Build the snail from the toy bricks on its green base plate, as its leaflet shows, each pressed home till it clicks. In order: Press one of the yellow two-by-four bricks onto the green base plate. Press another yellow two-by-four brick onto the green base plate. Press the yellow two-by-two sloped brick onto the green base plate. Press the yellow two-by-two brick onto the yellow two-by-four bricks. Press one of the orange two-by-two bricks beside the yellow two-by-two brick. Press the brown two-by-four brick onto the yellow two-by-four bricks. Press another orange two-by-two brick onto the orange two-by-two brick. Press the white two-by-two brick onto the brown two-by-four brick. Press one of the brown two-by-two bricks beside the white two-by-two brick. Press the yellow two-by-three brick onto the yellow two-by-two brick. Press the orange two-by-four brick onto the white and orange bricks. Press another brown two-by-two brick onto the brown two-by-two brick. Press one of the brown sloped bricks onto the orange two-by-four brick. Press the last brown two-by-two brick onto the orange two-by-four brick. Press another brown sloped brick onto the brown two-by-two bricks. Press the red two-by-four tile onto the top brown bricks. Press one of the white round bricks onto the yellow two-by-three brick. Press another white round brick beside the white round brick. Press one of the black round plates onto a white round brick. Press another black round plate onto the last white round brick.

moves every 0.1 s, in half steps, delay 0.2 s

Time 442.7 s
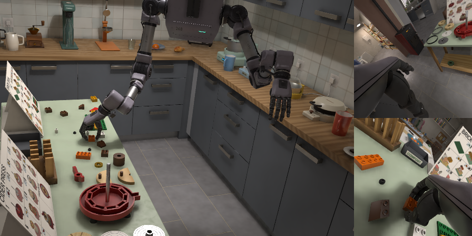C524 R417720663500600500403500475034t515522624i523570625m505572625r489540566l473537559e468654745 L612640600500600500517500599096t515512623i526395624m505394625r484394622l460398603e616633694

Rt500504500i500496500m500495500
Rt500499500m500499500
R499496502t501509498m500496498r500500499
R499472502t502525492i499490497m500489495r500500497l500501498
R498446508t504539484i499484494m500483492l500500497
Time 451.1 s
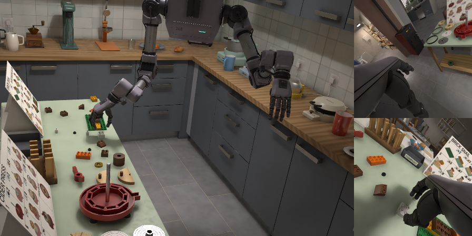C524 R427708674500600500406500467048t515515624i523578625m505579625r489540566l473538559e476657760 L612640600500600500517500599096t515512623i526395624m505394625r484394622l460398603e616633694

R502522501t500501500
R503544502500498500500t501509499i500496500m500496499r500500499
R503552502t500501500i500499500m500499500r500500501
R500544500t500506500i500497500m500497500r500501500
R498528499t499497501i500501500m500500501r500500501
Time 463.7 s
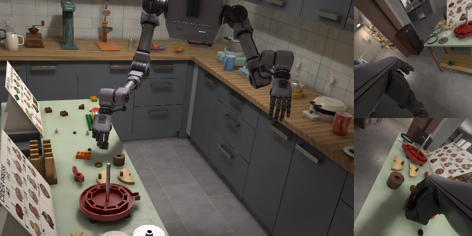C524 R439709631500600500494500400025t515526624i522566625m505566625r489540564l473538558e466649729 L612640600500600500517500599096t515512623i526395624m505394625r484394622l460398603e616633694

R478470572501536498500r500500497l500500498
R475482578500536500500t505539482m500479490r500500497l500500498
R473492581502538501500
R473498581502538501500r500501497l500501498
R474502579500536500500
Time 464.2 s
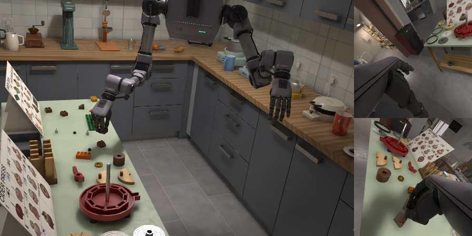C524 R434699649500600499461499408025t515526624i522566625m505566625r489540559l473538555e469655746 L612640600500600500517500599096t515512623i526395624m505394625r484394622l460398603e616633694

R474504579500536500500
R475502578502536501500r500501499l500501498
R472500578502538501500
R471502580500538500500
R470502582500536500500t505539483r500501499l500501499
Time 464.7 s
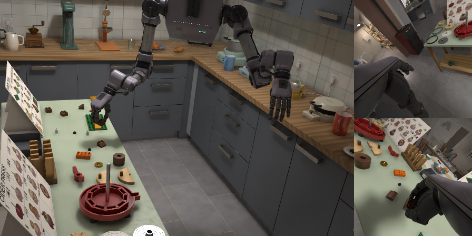C524 R427699669500600500433500426025t515526624i522566625m505566625r488541557l472539552e469657764 L612640600500600500517500599096t515512623i526395624m505394625r484394622l460398603e616633694

R473500581503536499500
R471500580503536499500
R473500577500536500500
R476500571500534500500
R481504558502528501500
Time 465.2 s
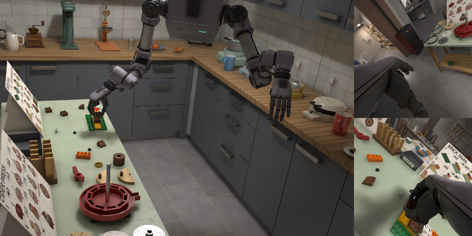C524 R419699691500600500412500453025t515526624i522566625m505566625r488543556l472540551e464655780 L612640600500600500517500599096t515512623i526395624m505394625r484394622l460398603e616633694

R485510542502520501500
R494512522
R499510506
R500508500
hold
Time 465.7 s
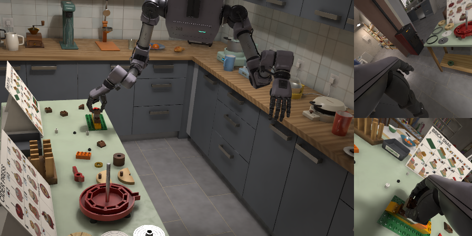C524 R416701702500600500405500470025t515526624i522566625m505566625r488543556l472540551e461652790 L612640600500600500517500599096t515512623i526395624m505394625r484394622l460398603e616633694

R500502500
R501502498500502500500
hold
R500500500500500500500
R500500500
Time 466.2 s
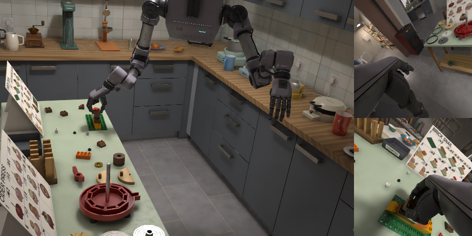C524 R416702702500600500405500470025t515526624i522566625m505566625r488543556l472540551e461652789 L612640600500600500517500599096t515512623i526395624m505394625r484394622l460398603e616633694

R502510501500496500500
R503520502500494500500
R503524504
R501522503
R499516502
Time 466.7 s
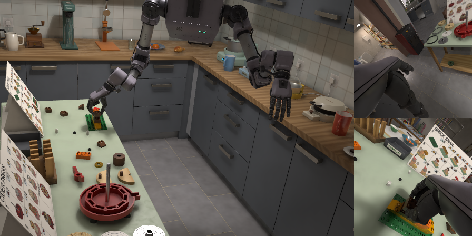C524 R416705702500600500405500468025t515526624i522566625m505566625r488543556l472540551e462652790 L612640600500600500517500599096t515512623i526395624m505394625r484394622l460398603e616633694

R500512500
R500508500
hold
R502504501
hold
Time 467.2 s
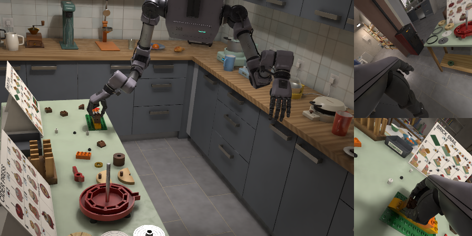C524 R416708703500600500405500467025t515526624i522566625m505566625r488543556l472540551e463652789 L612640600500600500517500599096t515512623i526395624m505394625r484394622l460398603e616633694

hold
R500510500
R500518500
R502522501
R502526501
hold
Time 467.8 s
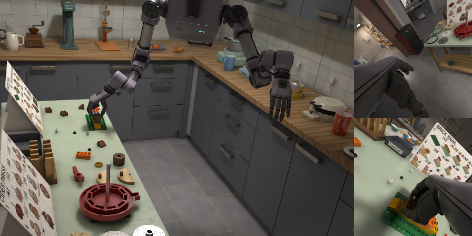C524 R416708702499600500405499467025t515525624i522565625m505565624r488543556l472540551e463652789 L612640600500600500517500599096t515512623i526395624m505394625r484394622l460398603e616633694

hold
Rt505541482m500482493
R504522505
R504516505
R504508505
R503508504
R503508502
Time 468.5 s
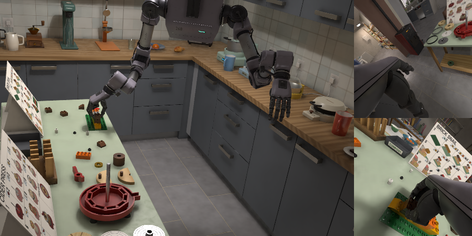C524 R416708702499600499405499467025t514524624i522564624m505564624r488543556l472540551e463652789 L612640600500600500517500599096t515512623i526395624m505394625r484394622l460398603e616633694

hold
hold
R503502502
R503496502
R502494501
R500492500t506540483m500480491
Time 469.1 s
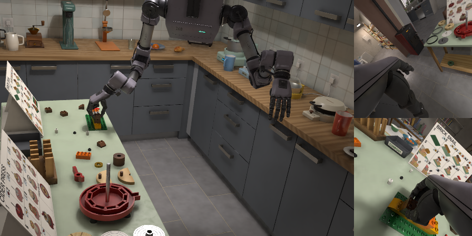C524 R416708702499600500405499467025t514525624i522565625m505565624r488543556l472540551e463652789 L612640600500600500517500599096t515512623i526395624m505394625r484394622l460398603e616633694

R500492500
hold
hold
hold
R500504500
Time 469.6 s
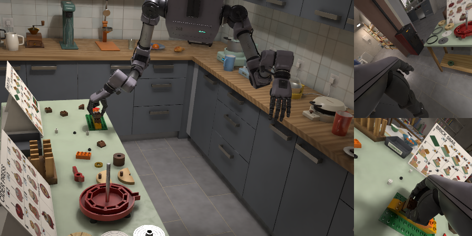C524 R416706703500600500405500468025t514525624i522565625m505565625r488543556l472540551e463652790 L612640600500600500517500599096t515512623i526395624m505394625r484394622l460398603e616633694

R500506500500502500500
R500508500
R500508500
R500508500
hold
R499504502
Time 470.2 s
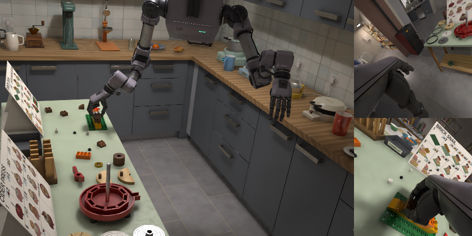C524 R416708703500600500405500468025t514525624i522565625m505565625r488543556l472540551e463652789 L612640600500600500517500599096t515512623i526395624m505394625r484394622l460398603e616633694

hold
hold
hold
R500510500
R500518500
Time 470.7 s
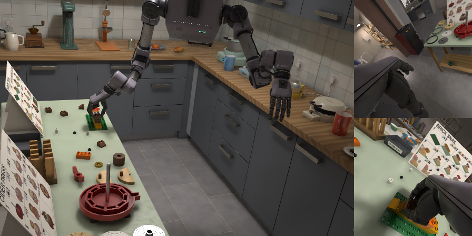C524 R416708703500600500405500468025t514525624i522565625m505565625r488543556l472540551e463652789 L612640600500600500517500599096t515512623i526395624m505394625r484394622l460398603e616633694

R502520501
R502520501
R501520503
hold
hold
hold
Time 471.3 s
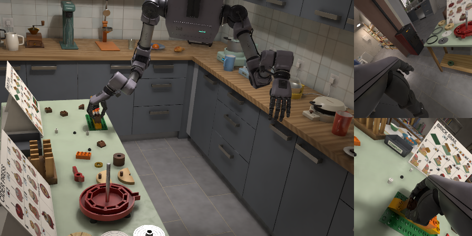C524 R416709702499600499405499468025t514524624i522564624m505564624r488543556l472540551e463652789 L612640600500600500517500599096t515512623i526395624m505394625r484394622l460398603e616633694

R502512501
R503504502
R502504501
R502504501
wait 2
R500502500t502522494i499491497m500490496
R502500501t500499500i500499500m500499500
Ri500501500m500501500
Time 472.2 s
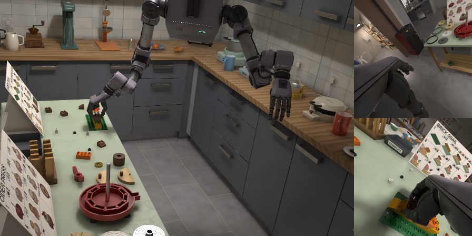C524 R416709702500600500405499468025t514524624i522565625m505565624r488543556l472540551e463652789 L612640600500600500517500599096t515512623i526395624m505394625r484394622l460398603e616633694

hold
Rt500501500i500501500m500501500
Rt500500499i500501500m500501500
Rt500496499i501505500m500505500r500500501
Rt501494499i501510500m500510500r500498505l500498504
Rt501492500i501512500m500511500r500499505l500499504
Rt501496501i501508501m500507501r500499505l500499504
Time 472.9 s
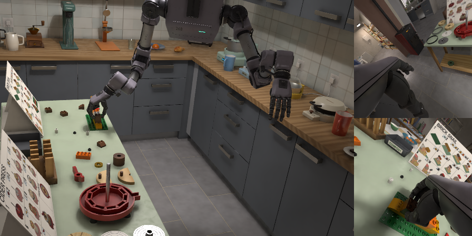C524 R416709703500600500405500468032t514521624i522567625m505568625r488543556l472540551e463652789 L612640600500600500517500599096t515512623i526395624m505394625r484394622l460398603e616633694

Rr500499506l500499504
R498486499500498500500l500499504
R497464501500496500500t500501500r500499504l500499504
R479452509500490500500
R453452517500482500500
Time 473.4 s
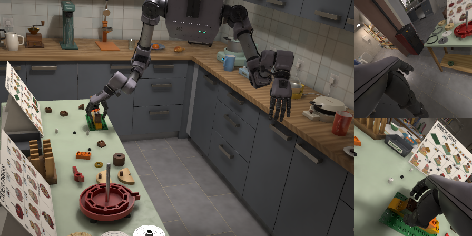C524 R416708702500600500405500468049t515514624i523579626m505578626r489540564l473538557e463652789 L612640600500600500517500599096t515512623i526395624m505394625r484394622l460398603e616633694

R430464527500476500500
R419484530500476500500
R421498531501478498500
R424504528501478498500
R442512522500482500500
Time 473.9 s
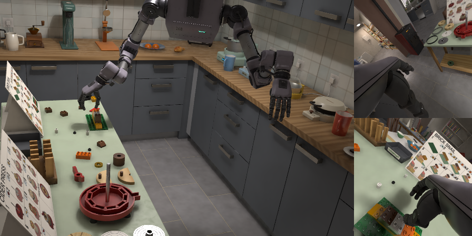C524 R403699707500600500412500453048t515515624i523579626m505578626r489540566l473538560e440640800 L612640600500600500517500599096t515512623i526395624m505394625r484394622l460398603e616633694

R461524517499486502500
R483522509498492499500
R493512505500496500500
hold
hold
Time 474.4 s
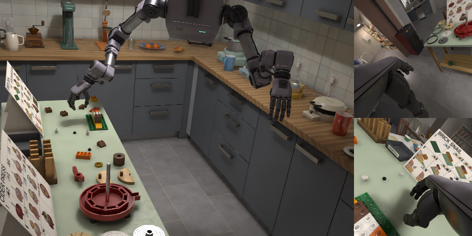C524 R391702713500600500419500441048t515515624i523579626m505578626r489540566l473538560e423626804 L612640600500600500517500599096t515512623i526395624m505394625r484394622l460398603e616633694

hold
B496501496
B484504485
B469508470
B455513456
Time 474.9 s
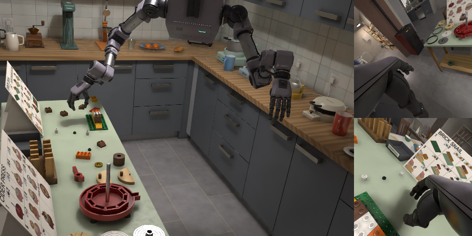C524 R390703713500600500419500441048t515515624i523579626m505578626r489540566l473538560e423626805 L611640600500600500517500599096t515512623i526395624m505394625r484394622l460398603e616633694

B448515449
B444517446
R500500500 B447516448
B452514453
B465510465
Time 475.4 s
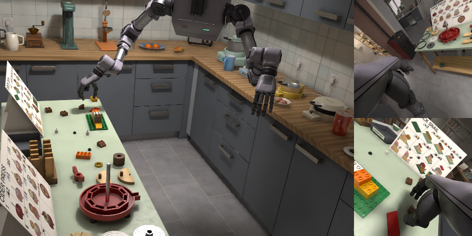C524 R395703756500600500411500454048t515515624i523579626m505578626r489540566l473538560e441626841 L597640611500600500532500595096t515512623i526395624m505394625r484394622l460398603e615633702

B480505480
hold
hold
hold
hold
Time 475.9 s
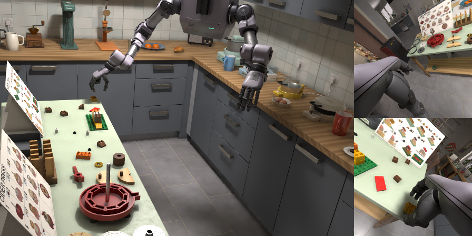C524 R403703787500600500407500464048t515515624i523579626m505578626r489540566l473538560e458626866 L587640620500600500542500591096t515512623i526395624m505394625r484394622l460398603e616633709

hold
hold
R485500509500496500500
R470502519500490500500
R464508526500488500500
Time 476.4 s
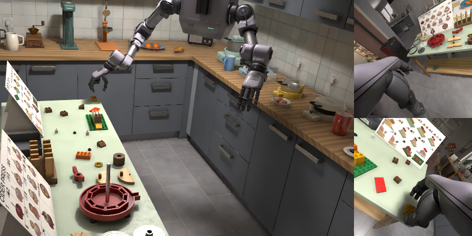C524 R402703786500600500407500463048t515515624i523579626m505578626r489540566l473538560e457626865 L587640619500600500542500591096t515512623i526395624m505394625r484394622l460398603e615633708

R471518524500488500500
R481526516500490500500
R490528506500494500500
R498520501
R500510500
